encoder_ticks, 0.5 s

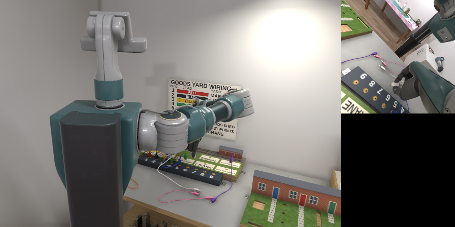R joints 97 46 -117 75 -52 98 37, 493 -259 134, 2 8 -100, -96 27 1, 1, tips 14 35 124, 17 57 125, 7 45 63, -10 43 56, -22 41 51. Torso joints 728. Camera -616 -199 675, 95 4 -30, 5 -100 2
3157,2572,721,2896,1453,3160,2468,1,14,35,124,17,57,125,7,45,63,-10,43,56,-22,41,51,728

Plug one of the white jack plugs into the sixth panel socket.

3051,2629,817,2786,1607,3104,2213,0,18,44,121,17,47,123,7,44,63,-10,43,56,-21,41,52,728
